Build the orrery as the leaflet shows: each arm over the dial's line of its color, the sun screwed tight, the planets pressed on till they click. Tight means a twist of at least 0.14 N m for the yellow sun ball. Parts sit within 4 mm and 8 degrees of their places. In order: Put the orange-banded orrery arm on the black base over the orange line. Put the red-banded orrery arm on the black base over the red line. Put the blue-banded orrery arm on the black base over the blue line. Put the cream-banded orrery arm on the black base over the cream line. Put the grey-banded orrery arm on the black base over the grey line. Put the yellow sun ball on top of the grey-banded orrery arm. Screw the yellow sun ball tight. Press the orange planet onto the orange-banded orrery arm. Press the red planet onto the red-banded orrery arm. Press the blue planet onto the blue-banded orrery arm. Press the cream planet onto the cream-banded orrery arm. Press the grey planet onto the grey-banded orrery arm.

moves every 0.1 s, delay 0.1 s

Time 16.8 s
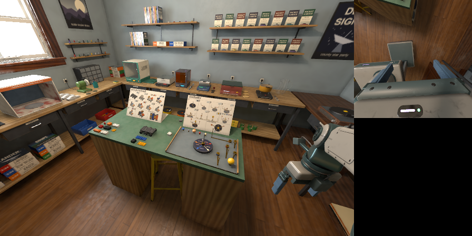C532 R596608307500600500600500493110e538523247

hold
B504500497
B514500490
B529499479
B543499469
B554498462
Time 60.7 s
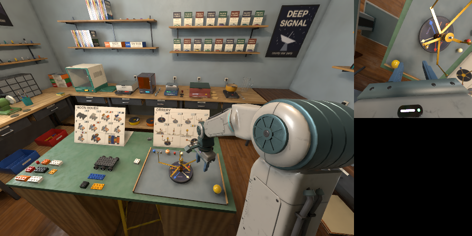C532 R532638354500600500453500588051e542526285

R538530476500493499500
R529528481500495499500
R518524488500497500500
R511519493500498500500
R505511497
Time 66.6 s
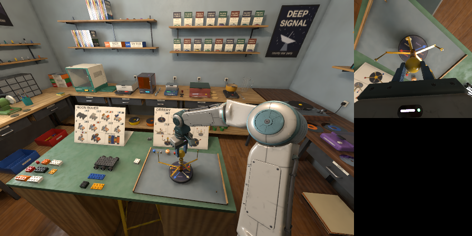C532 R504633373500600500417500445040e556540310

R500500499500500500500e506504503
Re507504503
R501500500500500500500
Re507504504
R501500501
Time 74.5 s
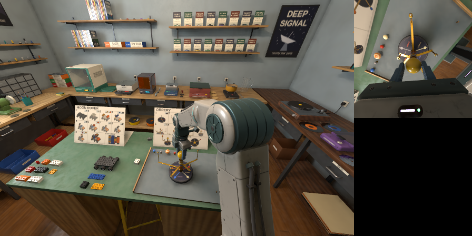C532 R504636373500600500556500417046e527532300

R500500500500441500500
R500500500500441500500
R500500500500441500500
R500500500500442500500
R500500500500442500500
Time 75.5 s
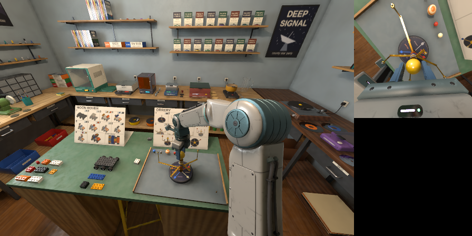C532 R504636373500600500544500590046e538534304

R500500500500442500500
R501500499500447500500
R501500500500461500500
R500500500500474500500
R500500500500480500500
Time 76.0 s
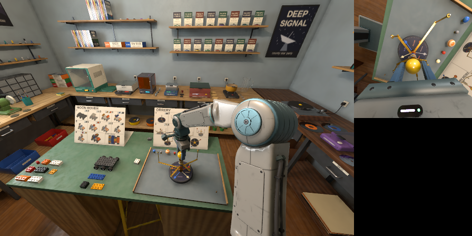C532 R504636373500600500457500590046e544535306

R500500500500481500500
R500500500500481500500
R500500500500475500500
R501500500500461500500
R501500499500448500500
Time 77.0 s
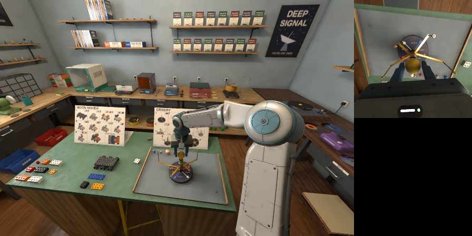C532 R504636372501600500400501491046e554540310

R500499500500481501500
R501500500500481500500
R500500500500480500500
R500500500500479500500
R500500500500481500500e511508506
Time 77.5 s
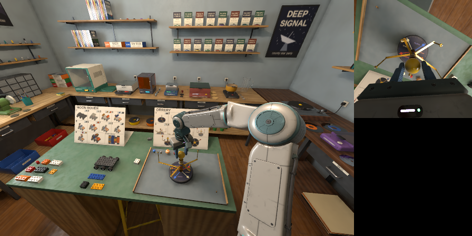C532 R504636372500600500410500457046e558542312

R500500500500488500500
R500500500
hold
R500500500500501500490
hold
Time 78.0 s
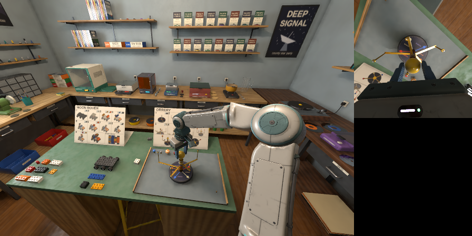C532 R504635373500600500417500444046e561544314

hold
hold
R500500500500502500495
R500500500500506500500
R500500500500511500500
R500500500500513500500
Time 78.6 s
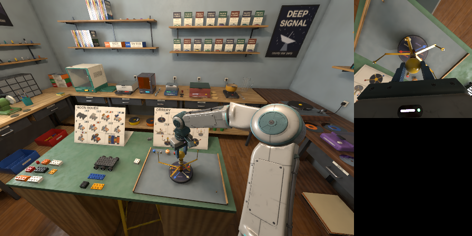C532 R504636373500600500414500449041e561543313

R500500500500513500500
R500500500500512500500
R500500499500519500500
R499500499500536500500
R499500499500551500500
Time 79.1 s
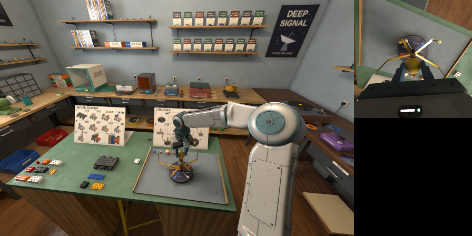C532 R504636373500600500403500477041e558541312

R499500499500557500500
R499500499500558500500
R499500499500558500500
R498500500500558500500
R498501500500558500500
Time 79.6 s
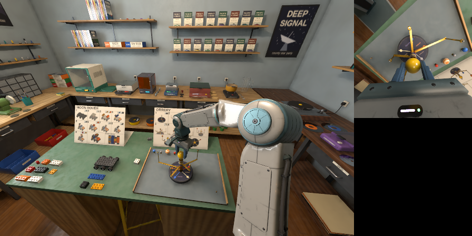C532 R504635373500600500428500570041e548537308

R498501500500553501500
R498501500500539501500
R498501500500526500500
R498501500500520500500
R498501500500519500500
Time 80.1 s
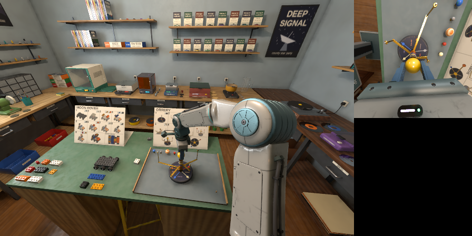C532 R504635373501600500496500600041e541534305

R498501500500519501500
R498501500500525501500
R498501500500539500500
R498501500500551500500
R498501500500557500500
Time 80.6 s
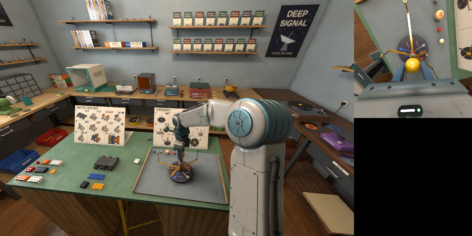C532 R504635373501600500544500590041e539534304

R498501501500552500500
R498501501500538500500
R498501501501526500500
R498501501501520500500
R498501501501519500500
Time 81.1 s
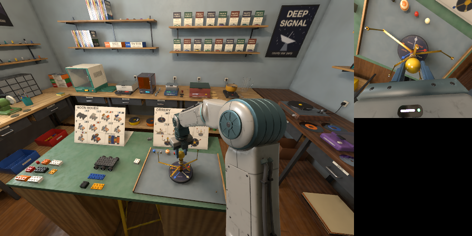C532 R504635373500600500592500539041e534533303

R498501501500519500500
R498501501500525500500
R498501501500539500500
R499501501501551500500
R499501501501557500500
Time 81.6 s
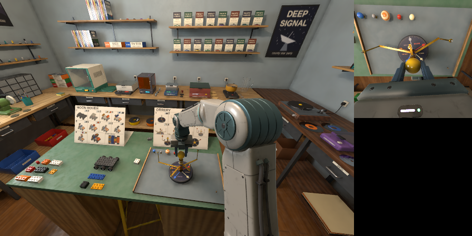C532 R504635373500600499599500488041e531533302

R499501501501558500500
R499501501500558500500e493500499
R499501500500558500500
R499501500500559500500
R499501500500559500500
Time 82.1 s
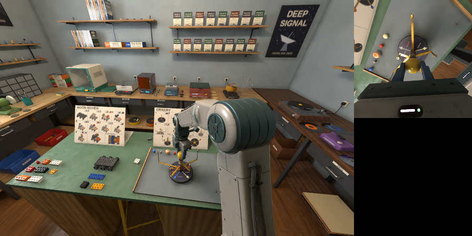C532 R504636373500600500541500409041e527532301

R499501500500558500500
R499501500500558500500
R499501500500558500500
R499501499500554500500
R499501499500544500500
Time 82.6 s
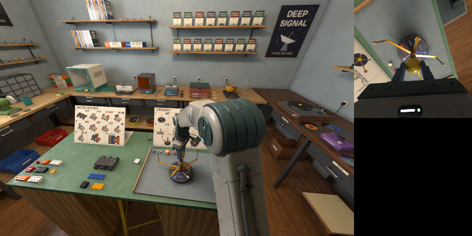C532 R504636373500600500443500418041e522532299

R499501499500531500500
R499501499500516500500
hold
hold
R499501499500500500514
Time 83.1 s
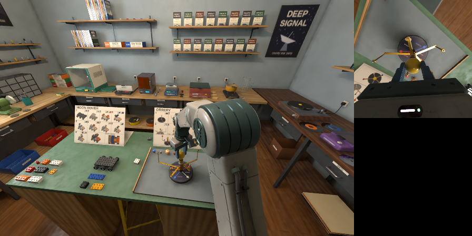C532 R504636373500600500416500445041e520532298

R499501499500500500505
R500501500500498500500
R501500500500487500500
R500500500500473500500
R500500500500458500500
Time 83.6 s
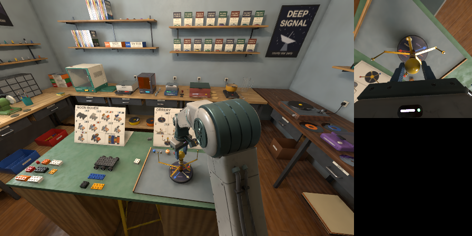C532 R504636372500600500423500436046e520532298

R501500501500447500500
R500500501500442500500
R500500501500441500500
R500500500500441500500
R500500500500441500500
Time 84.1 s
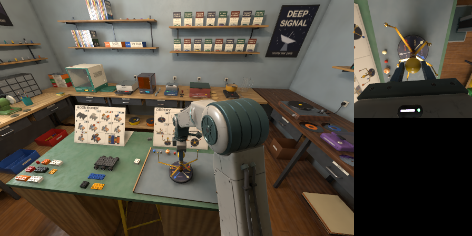C532 R504636373500600500507500400046e524532300

R500500500500442500500
R500500500500442500500
R500500500500441500500e513501505
R500500500499441500500
R500499501500441500500
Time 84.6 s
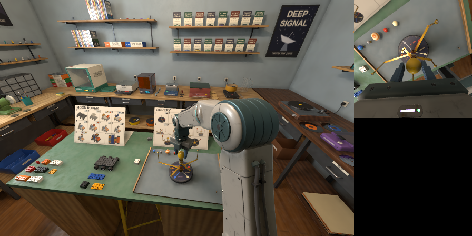C532 R504636373500600500590500456046e529533301

R499500500500441500500
R499500499500441500500
R500500500500441500500
R500500500500441500500
R500500500500441500500
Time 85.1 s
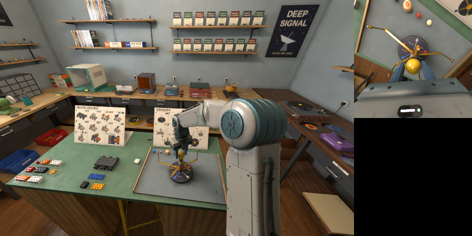C532 R504636373500600500583500556046e535533303

R500500499500441500500
R500500500500442500500
R500500499500442500500
R500500500500441500500
R501500500500441500500e517505507
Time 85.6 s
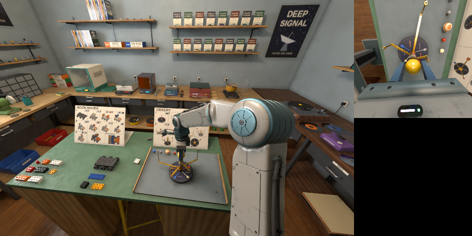C532 R504636373500600500483500599046e542535306

R501500500500441500500
R501500500500441500500
R500500500500441500500
R500500500500442500500
R501500500500442500500
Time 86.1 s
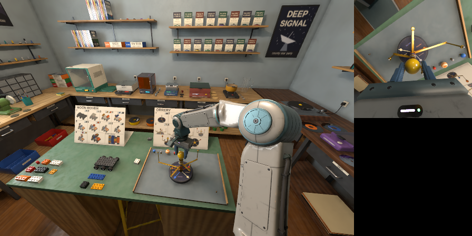C532 R504636373500600500410500545046e550537309

R501500500500441500500
R501500500500442500500
R501500500500452500500e519512509
R500500500500466500500
R500500500500482500500
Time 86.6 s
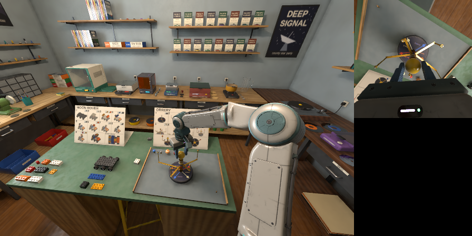C532 R504636373500600500411500454046e559542313

R500500500500493500500
hold
R500500500500501500490
R500500500500501500500
hold
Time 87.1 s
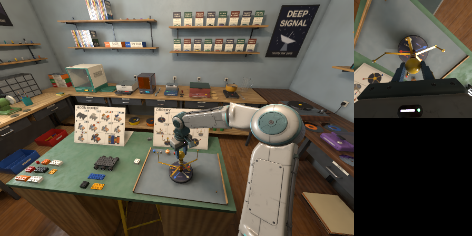C532 R504636373501600500417501445041e561544314

hold
R500500500500501500500
R500500500500512500500
R500500500500527500500
R499500500500542500500
R499500500500552500500
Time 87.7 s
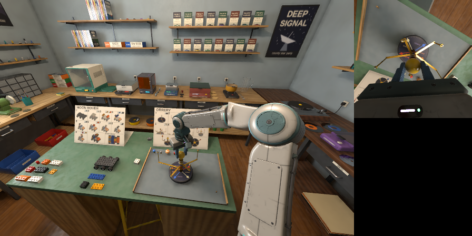C532 R504636373500600500406500467041e559542313

R499500500500557500500
R499500500500557501500
R499500500501546500500
R499500500501531500500
R499500500500522501500
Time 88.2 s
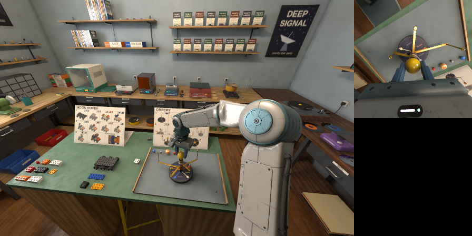C532 R504636373501600500415501553041e550537309

R499500500500519501500
R499500500500519500500
R499500500500520500500
R499500500500531500500
R499500500500546500500
